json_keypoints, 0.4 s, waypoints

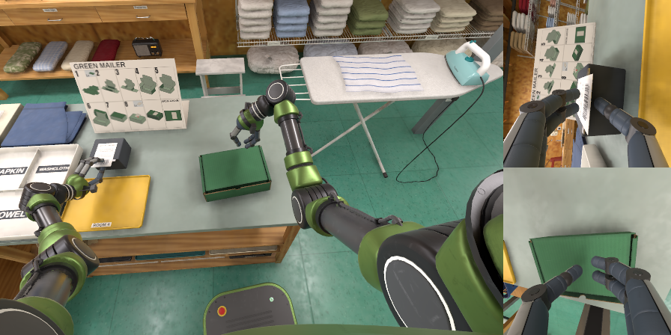R 637 -90 159, 0 24 -97, 1 -97 -24, 12, tips 0 -15 145, 12 14 146, -12 14 146. L 707 463 76, 86 -46 -21, -22 3 -97, 20, tips 0 19 145, 12 -18 146, -12 -18 146. Base. Camera 103 -12 850, 52 -11 -85, -20 -98 0
{"right": {"points": [637.2, -119.3, 275.6, 636.7, -74.6, 163.1, 637.1, -105.9, 155.2], "thumb": [0.0, -15.2, 145.3], "index": [11.5, 14.3, 146.3], "middle": [-11.5, 14.0, 146.4]}, "left": {"points": [603.5, 517.5, 101.6, 702.9, 463.4, 56.9, 711.6, 462.1, 95.5], "thumb": [0.0, 18.5, 145.3], "index": [11.5, -18.3, 146.3], "middle": [-11.5, -18.2, 146.4]}, "base": [0.0, 0.0, 0.000]}

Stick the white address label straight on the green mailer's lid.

{"right": {"points": [637.2, -119.4, 275.5, 636.8, -74.4, 163.0, 637.1, -106.2, 155.1], "thumb": [0.0, -15.5, 145.4], "index": [11.5, 14.9, 146.5], "middle": [-11.5, 14.3, 146.5]}, "left": {"points": [603.5, 517.5, 101.5, 704.4, 463.2, 63.6, 710.0, 462.3, 88.5], "thumb": [0.0, 10.4, 145.4], "index": [11.5, -12.0, 146.3], "middle": [-11.5, -10.4, 146.4]}, "base": [-0.1, 0.1, 0.000]}
